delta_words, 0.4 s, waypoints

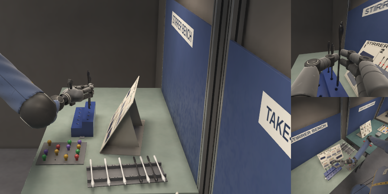R -281 641 1868, 42 1 91, 91 0 -42, 0, tips 0 -12 176, 15 10 178, -15 10 178. Base. Camera 866, 1 34 94, 100 -3 0

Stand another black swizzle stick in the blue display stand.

R down 3 away 5 tipaway 0 open 1t500516493i500488495m500487494 B500500500
